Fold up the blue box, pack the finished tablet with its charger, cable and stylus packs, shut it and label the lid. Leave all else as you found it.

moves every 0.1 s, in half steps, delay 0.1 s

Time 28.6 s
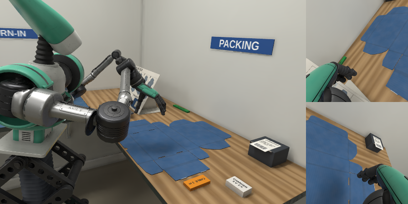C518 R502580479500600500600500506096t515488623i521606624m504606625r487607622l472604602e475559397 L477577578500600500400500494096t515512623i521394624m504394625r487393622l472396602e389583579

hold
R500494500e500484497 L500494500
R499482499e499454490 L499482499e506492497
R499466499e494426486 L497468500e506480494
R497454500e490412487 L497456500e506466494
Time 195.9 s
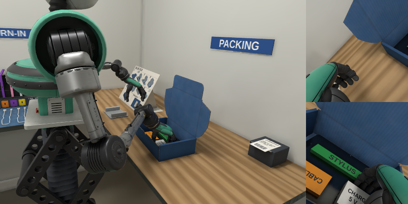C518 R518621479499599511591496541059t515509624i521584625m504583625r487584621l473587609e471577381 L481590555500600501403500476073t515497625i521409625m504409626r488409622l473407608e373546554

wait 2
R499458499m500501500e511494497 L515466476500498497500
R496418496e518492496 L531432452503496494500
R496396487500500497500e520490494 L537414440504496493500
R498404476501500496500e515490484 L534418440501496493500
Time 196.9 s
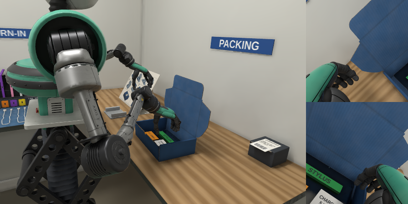C518 R521596467511598515590484539059t515510624i521584625m504584625r487584621l473587609e475573371 L492564537508600503405509470073t515497625i521409625m504409626r488409622l473408608e390550558

R563468433510502470500t500505500i500497500m500498500 L535414442501494493500
R575462456508502469500t500502500i500498500r500498500 L539418446501494493500i500503501m500503500r500502500l500502501
R583458473508502469500t500504500i500498500l500498500 L555430456503496492500t500498500r500503500
R586456478508502469500t501510499i500495499m500496499r500497500l500497500e517476480 L575444467503496492500i500505500m500505499r500504500l500504501
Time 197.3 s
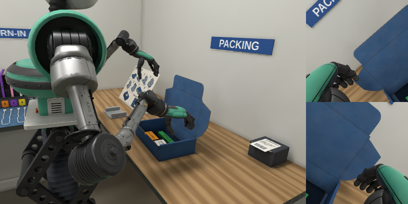C518 R536588455532592521585462537055t515512625i521582625m504582625r487583621l473585610e473564355 L500547525514599506407515467072t515497625i521410626m504410626r488410622l473409608e412552557

R588456480510502470500t500502500i500498500m500499500 L590464483503494492500t500498500m500505500r500504500l500504501
R586458478510502470500t500507499i500495500m500497500r500498500l500498500 L600478495503494492500t500495500i500503500m500505500r500504500l500505500
R585458480508502472500t500497500i500500501m500499500 L603484504503496492500t500491499i500505500m500505500r500505500l500504500
R585458483508502472500t500498500i500499500m500498500r500498500 L603486507503496492500t500491500i500505500m500505500r500505500l500504500
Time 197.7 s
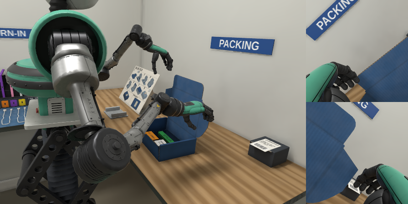C518 R554579451551582526575443533045t515519624i521577625m504580625r487580621l473582610e476560352 L520540522518598509409520463062t515493625i521415626m504416625r488415622l473415609e433549552

R585456483510502470500m500498500l500498500 L605488508503494492500t500491500i500504500m500505500r500505500l500504500
R576458480508502472500 L599490508501494490500t500496500i500505500m500505500r500505500l500504500
R548472486507502482500 L562494505t500497500i500505500r500505500l500504500
R517488494503500492500 L523498503t500497500i500503500
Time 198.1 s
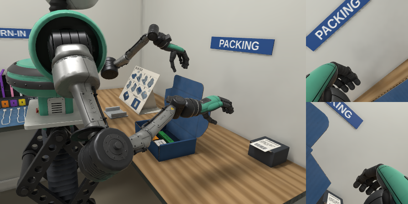C518 R572570447566569530563428528047t515516624i521577625m504578625r487579621l473580610e478561354 L541537523523597511412525460046t515484625i521422626m504423625r488421622l473420609e446544545

Lt500499500
hold
hold
hold
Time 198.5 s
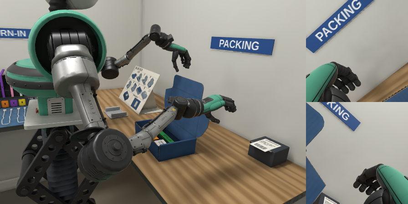C518 R572570447567567530561426528047t515516624i521577625m504577625r487579621l473580610e477562355 L541537523524597511412526460044t515482625i521423625m504424625r488423622l473421609e447544544

L494528497503500494500i500501500m500501500
L486554494506500491500t500497500i500503500m500503500r500503500l500502500
L479568496504500490500t500495500i500505500m500505500r500505500l500504500
L480560497504500490500t500495500i500505500m500505500r500505500
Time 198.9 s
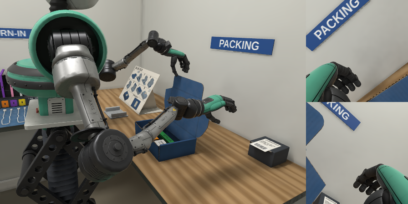C518 R573570447567568530562426528047t515516624i521577625m504577625r487579621l473580610e477562355 L540544523527595513413530461040t515481625i521425625m504426625r488425622l473423609e443548545

L487540499t500495500i500505500m500505500r500506500l500504500
Lt500495500i500505500m500505500r500506500l500504500
Lt500495500i500505500m500505500r500506500l500504500
L503498500500500500500t500495500i500505500m500505500r500506500l500504500
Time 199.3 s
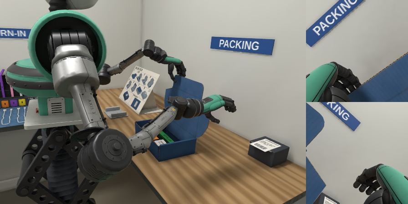C518 R572570447567568530562426528047t515516624i521577625m504577625r487579621l473580610e477562355 L538551523531594514414534462028t515475625i521432626m504432625r488433622l473428609e437553546

Lt500495500i500506500m500505500r500506500l500505500
Lt500495500i500506500m500505500r500506500l500505500
Lt499495500i500506500m500505500r500506500l500505500
Lt499495500i500506500m500505500r500506500l500505500
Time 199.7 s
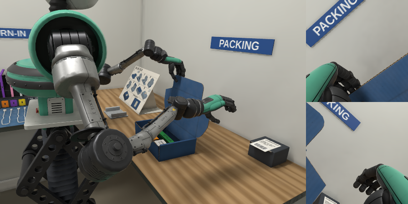C518 R572570447567568530562426528047t515516624i521577625m504577625r487579621l473580610e477562355 L538550523531594514414534462015t516469625i521439626m504438625r488440622l473434609e437553546

Lt500495500i500506500m500505500r500506500l500505500
Lt500494500i500506500m500505500r500506499l500505500
Lt500494500i500506500m500505500l500505500
L496500499501500496500t500499500m500505500r500501499l500505500
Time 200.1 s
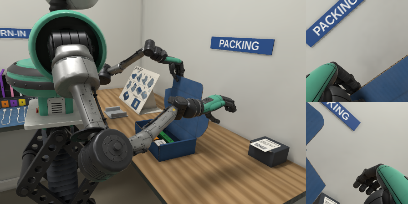C518 R572570447567568530562426528047t515516624i521577625m504577625r487579621l473580610e477562355 L538550523531594514414534462003t515464625i521446626m504445626r488446622l473440609e437553546

L474500489507500484500t501492497i500505498m500501499r500502499l500509500e468508513
L455504480513500473500t502481493i499511495m500502498r500502499
L456508482514500466500t503471487i499514493m500504497r500503499l500503499
L472510489514500463500t503470486m500505497l502504498
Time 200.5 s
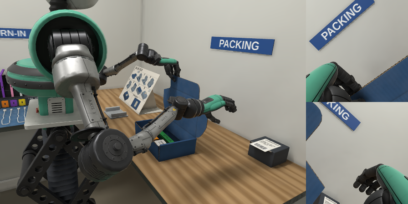C518 R573570447567568530562426528047t515516624i521577625m504577625r487579621l473580610e477562355 L533550520543588520419547464000t515463625i521449625m504447624r487447622l472446611e431554548

L484512493515500462500t503470486i498513494m501506497r501503499l502505498
L489514494517498463500t503471487i497514494r501504498l502505498
L490520496515498465500t503472487l503505498
L493526499514500463500m500506497l505505498e456518496
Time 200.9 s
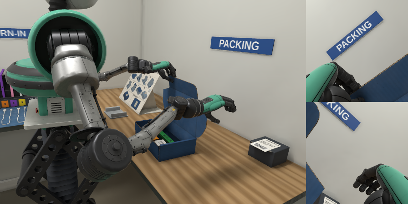C518 R572570447567568530562426528047t515516624i521577625m504577625r487579621l473580610e477562355 L530551519563571530435570471000t515461624i521447625m505447625r488446622l470445610e420559549

L496536499515500462500i499516493l505503499e459518493
L500544500515500462500
L503548500514500463500t502474488m500507496l506502499
L504552499513500465500
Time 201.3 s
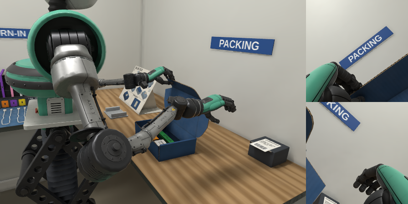C518 R572569447567567530561426528047t515516624i521577625m504577625r487579621l473580610e477562355 L529555519580548537456588481000t516460624i524448626m504447625r488446622l471446609e412563547

L504552499513502465500
L506554500515502465500i495516493l503500499
L508554503515500465500
L510552501514500466500i495517492r500503499l497498500
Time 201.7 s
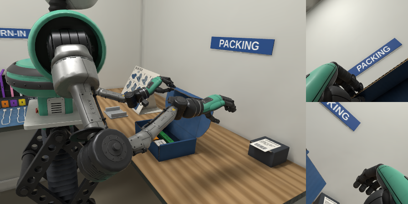C518 R572570447567567530562426528047t515516624i521577625m504577625r487579621l473580610e477562355 L530563519589522541480598491000t516460624i525448626m504447624r488447621l476446608e410567543

L507536501508502480500
hold
L501508501i501516493
L500508503499500501500
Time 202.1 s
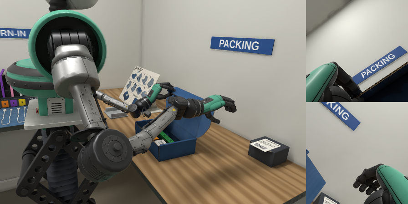C518 R572570447567568530562426528047t515516624i521577625m504577625r487579621l473580610e477562355 L532567519591508541493600497000t514460624i517448625m504447624r487447621l473445609e413568540

hold
hold
Lt502480492i502513494m501505498
Lt501493498i501504499m500502500r500501500
L501508501t500501500i499500500m500499500r500499500
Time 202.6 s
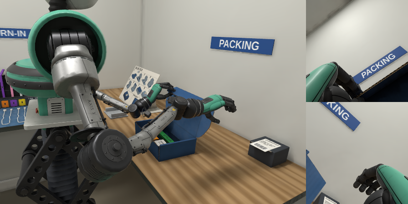C518 R572570447567567530562426528047t515516624i521577625m504577625r487579621l473580610e477562355 L531567519591507541493600497000t514460624i519447625m504447624r487447621l473445609e413568540

L501508501i499499500m500499500r500498500l500498500
Lt500502499i499499499m500498499r500498500l500497500
Lt500502499i499499499m500498499r500498500l500497500
Lt500506500i499494499m500495500r500495500l500494500
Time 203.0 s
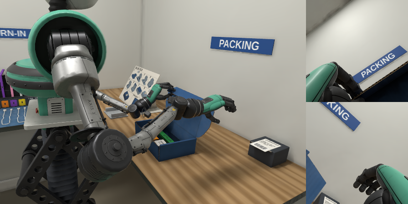C518 R572570447567567530562426528047t515516624i521577625m504577625r487579621l473580610e477562355 L531568519591508541493600497003t514462624i518444626m504444624r487444622l473442609e413568540

Lt500511501i501487500m500488501r500487500l499489500
Lt500515501i501483499m500483501r500481500l499486501
Li504484498m501483499r501485499l500489500
Li504489498m501488499r501489498l500494500
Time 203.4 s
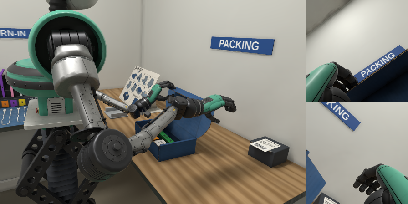C518 R572570447567567530562426528047t515516624i521577625m504577625r487579621l473580610e477562355 L531568519591508541493600496032t514475624i518428625m504428625r487428622l472429609e413569540

Lt501502500i503499500m500497500r500499500l501498500
L499500499499500501500i500504501m500505501r500503501l501500500
L480494492493500513500i499506502m500507501r500505501e479494513
L462486482489500526500l501502500
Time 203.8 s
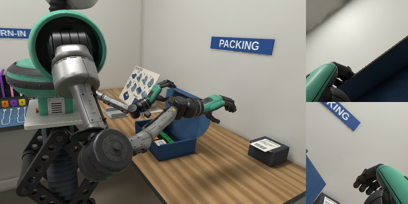C518 R572570447567568530562426528047t515516624i521577625m504577625r487579621l473580610e477562355 L531568519591510541491600496039t515479624i521424625m504424625r488424622l472423609e413568540

L453482479485500533500i500504500m500503500r500503500
L455482483485500533500t500502500i500502500m500501500r500501500l500499500
L460486492486500534500
L469488500487500533500t500502500i500499500m500499500r500498500l499498500
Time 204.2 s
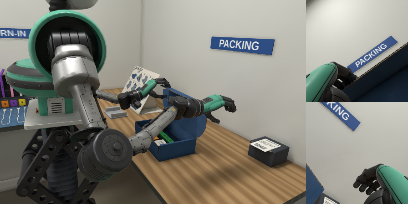C518 R572570447567567530562426528047t515516624i521577625m504577625r487579621l473580610e477562355 L522566516586534538469594485038t515479624i521427626m504426626r488427622l473424609e404567543

L475490506486500531500
L476492507485500533500t500502500i500498499m499498499r500497500l500498500
L475492509485500533500
L475492509485500533500t500502500i500498499m500498499r500498500l500498500e497478523
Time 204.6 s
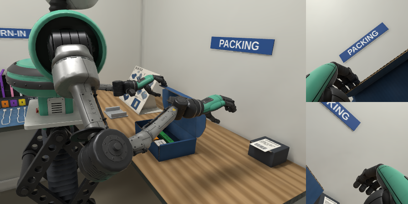C518 R572570447567568530562426528047t515516624i521577625m504577625r487579621l473580610e477562355 L516565516575557533448582476042t515481624i521424625m504424625r488424622l473422609e399564547

L475494511486500534500t500502500r500498500e502474527
L473496518486500534500i500499500m500499500
L473500550487500527500
L475504582490500521500m500501500
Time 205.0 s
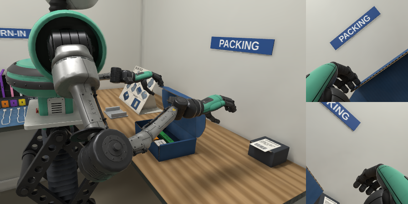C518 R572570447567568530562426528047t515516624i521577625m504577625r487579621l473580610e477562355 L510564519559576526431565469047t515483624i521421625m504421625r488422622l473420609e398559552

L476504601494500514500i499502500
L478502605496498510500
L483502605497498506500i500501500e451396538
R503500503 L496504603
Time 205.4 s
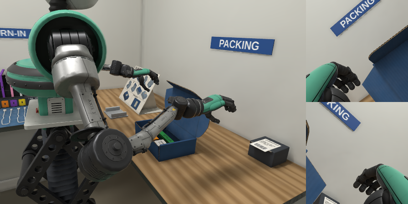C518 R572570447567567530562426528047t515516624i521577625m504577625r487579621l473580610e477562355 L505565540551582524425557466046t515484624i520422625m504422625r488422622l472420609e388542562

R509504523 L526508593503500492500
R516508544 L557512579507500482500
R519510558500500503500e530518549 L578516566511500474500
R517508557 L586520552513500473500
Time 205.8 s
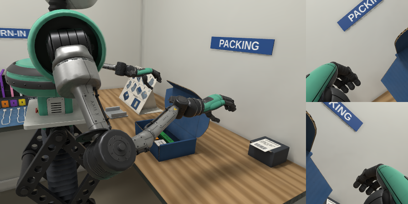C518 R574571453567568530562426528047t515516624i521577625m504577625r487579621l473580610e479564360 L512567558558578526429563468046t515484624i521422625m504422625r488422622l472420609e385534564

R510504535 L591528519510500479500
L588528488507500487500
L558518479e555546473
hold
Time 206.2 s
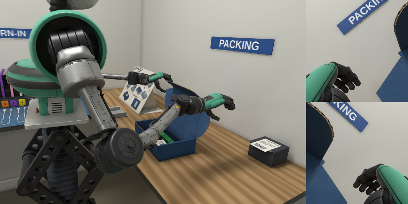C518 R576572459566568530562427528047t515516624i521577625m504577625r487579621l473580610e483566366 L530572562566569529437573472046t515484624i521422625m504422625r488422622l472420609e397552557

L503500494
R499500501
R499500504 L501500499
R497502511 L504498487500498497500
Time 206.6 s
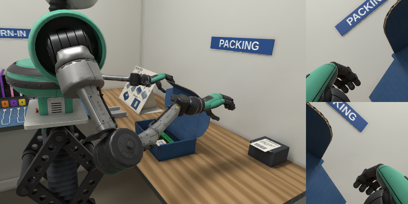C518 R576572459566568530562427528047t515516624i521577625m504577625r487579621l473580610e483566366 L531573561567568530438573472046t515484624i521422625m504422625r488422622l472420609e400554556

R494500517500500497500 L506498477501498496500
R490502521501500496500 L507498473
R487502521501498496500 L506498475503500497500
R482502516 L498500476
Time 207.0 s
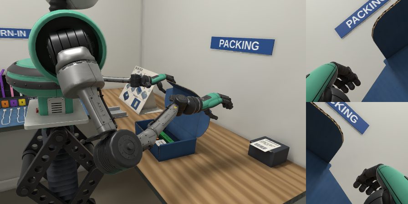C518 R575572463568567531561426527047t515516624i521577625m504577625r487579621l473580610e482568369 L532572557568567531439575472046t515484624i521422625m504422625r488422622l472420609e401556554

R477500506 L486502477
R466500500 L476500476499500501500
R459500496500498503500t505499501 L469500475497502503500t503501500
R458502500499492513500t507499501 L472500472492510509500t505501500
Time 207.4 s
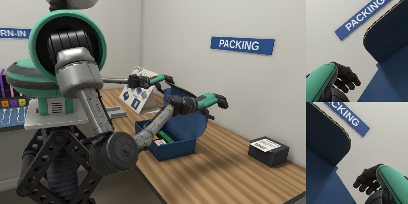C518 R570572463568566531560425528046t509516624i521577625m504577625r487579621l473580610e480569369 L529572553568566531439575473046t510483624i521422625m504422625r488422622l472420609e399557553

R463502506497484523500t509500501 L479500470485518516500t507501500
R469502511499478527500t510500501 L487500470480522520500t508501501
R473502516500476528500t512501501 L493502473480524520500t509500501
R476504516497476528500t511501500 L494504475480524520500t509500501
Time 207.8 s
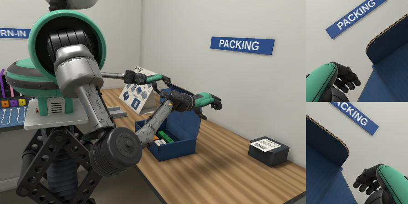C518 R563573464553576537566435537047t511515624i521577625m504577625r487579621l473580610e482563361 L525573547563576517428565474047t512485624i521422625m504422625r488422622l472420609e395551558

R476506516497474528500t510501500 L496506476480524520500t508500500
R480506517497474528500 L498506476480524520500
R483506517499476527500 L501506479480524520500
R485506518499476527500t503501500 L503506477482526518500
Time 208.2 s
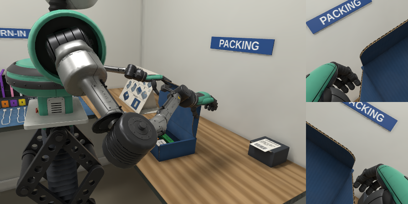C518 R558574467530585543569449551047t519516625i521577625m504577625r487579621l473580610e491553356 L523575541553585496416551481046t518484624i521422625m504422625r488422622l472420609e396541564

R483506520499476527500t501501500 L504506476482526518500t502500500
R485504521497476525500t500501500 L507506473482524518500t501500501
R486506523499476527500 L510506473479524518500
R486506526499474527500t500501500 L510506473479524518500t501499500
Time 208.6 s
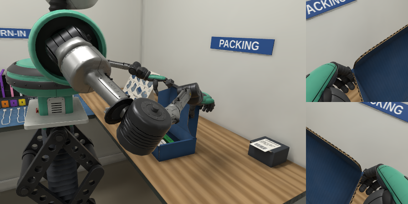C518 R554576471506589545567463564048t517515625i521578625m504577625r487579621l473580610e498544356 L524576536538589477408537491048t517486625i521422625m504422625r488422622l472420609e401533567

R486506526499476524500 L508506475482524516500t499495499i500501500r500505500l500504500
R490504518500486514500t501503500e517490517 L506504483489516509500t499489499i500504500m500502500e524492501
R496500507501494507500t501503500 L503502492496506504500t501484498i500507500m500503500l500504500
Lt502485498
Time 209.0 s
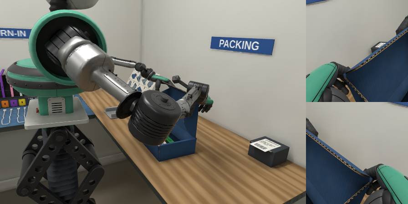C518 R551577475488589544562472573048t516515625i521578625m504577625r487579621l473580610e503541361 L525577531526589463404528501044t514483624i521423625m504423625r488426622l473424609e408530568

Rt501503500 Lt502490499m500503500r500502500l500502500
Lt502496499m500503500r500504500l500504500
R500500500 Lt502498500m500502500r500504500
R494504497501502499500t501504499 L493502496t502500500i500504500
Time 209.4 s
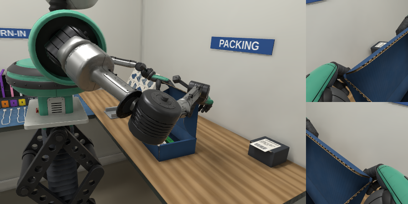C518 R551577475487589544562473573048t515515625i521578625m504577625r487579621l473580610e503540361 L525577531525589463404528501035t513477624i521425625m504427625r488429622l473427609e409529568

R477516489501502496500 L477516486501498496500t502500500i500503499m500499500
R459530479503504492500t501504500 L460530478504498493500t502501500
R449540475503504489500 L452540475506498491500i500502500
R450542476503504489500 L452544478507496490500t502501500i500501500
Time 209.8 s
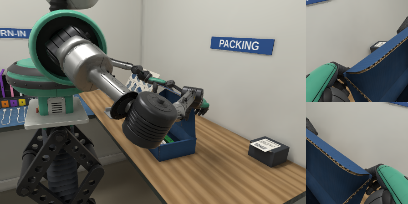C518 R546581472492589545562469572045t515517624i521578625m504577625r487579621l473580610e501541357 L520581529529589465405531501037t513478624i521426625m504426625r488431622l473429609e405529568

R459546482503504489500 L456550479507496490500
R463552486503504489500t502500500 L460554480507496490500t502501501
R470560487503504489500 L465558485507496490500
R474558489503504489500 L470548493506496491500t502501501i500501501m500499501r500499500
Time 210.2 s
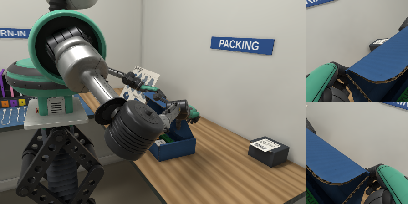C518 R537591468501588547561462569046t515517624i521578625m504577625r487579621l473580610e493544351 L512591525536588471407538500040t513480624i521425625m504426625r488431622l473429609e397533567

R487538493 L483502523503500494500t502508502i500493502m500491502r500490502l500493500
Rt501501500i500498500 L489450542503504497500t502522501i500483502m500477502r500474502l499476498
R500506500 L476416524506508500500t501528498i500473498m500476501r500468500l500474496
Rt501500500i500497500 L456414482507514501500t500522497i500480498m500478498r500482499l501481494
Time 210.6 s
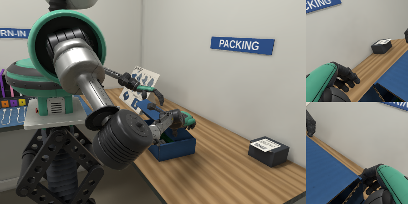C518 R535596467505587548561459568047t515517624i521579625m504578625r487579621l473580610e488549350 L508588530539588473409541502070t515496626i521411628m504410627r488413624l472412609e392531567

Ri500496500 L453422448510522501500i500488497r500486497l500490495
L466436429510526501500l499493496
L490460411511530503500
Ri500495500 L511482398511530503500
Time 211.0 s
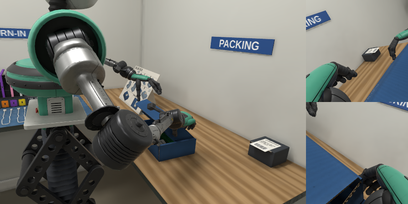C518 R535596467505587548561459568048t515516624i521580625m504578625r487579621l473580610e488549350 L500573519535590474410540519096t515512623i521397625m504394625r488394621l473400604e387519569

L526496394507522501500
Ri500494500 L535502397503510500500
L538508397501504499500e585568483
Ri499495500 L536508407
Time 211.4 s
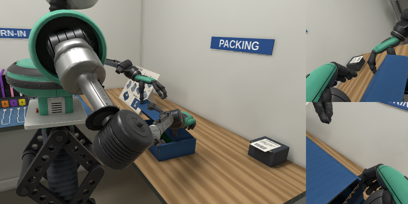C518 R535596467505587548561459568048t515516624i521579626m504578625r487579621l473580610e488549350 L506573497530592474413537532096t515512623i521397625m504394625r488393621l473399604e400529568

Rt502501500i499495500 L525504443
L508502480t501500500
Ri500495499
Lt501499500
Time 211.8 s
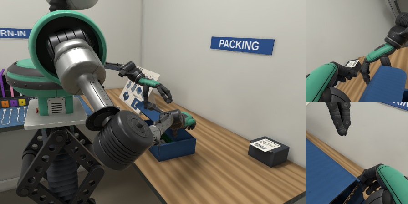C518 R535596467505587548561459568048t514515624i521578626m504578625r487579621l473580610e488549350 L510574487530592474413538533096t515513623i521397625m504394625r488393621l473399604e411538565

Rt503502500i500495499
hold
hold
Rt503503500 L500500500
Lt499499500
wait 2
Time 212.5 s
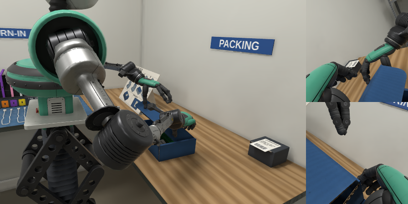C518 R535597467505587548561459568048t515515624i521578625m504578625r487579621l473580610e488549350 L510574487530592474413538533096t516513622i521397625m504394625r488393621l472399604e411538565

hold
Lt499499500
Lt499498500
Rt503503500i500494499 Lt500497500
Lt500496501
hold
Ri499494500
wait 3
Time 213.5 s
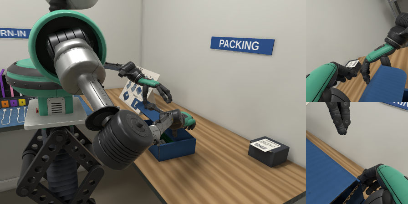C518 R535597467505587548561459568047t515516624i521578626m504578625r487579621l473580610e488549350 L510574487530592474413538533096t516509623i521397625m504394625r488393621l472399604e411538565

hold
hold
Rt502503500
hold
hold
hold
Ri500493499
hold
hold
hold
Ri500494499
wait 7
Ri500493500
hold
Rt501503500
hold
hold
hold
hold
Rt502503499
hold
hold
hold
Ri499494499
hold
hold
Rt502502501i500494499
hold
hold
Rt502501500 Lt500503500
Lt500504500
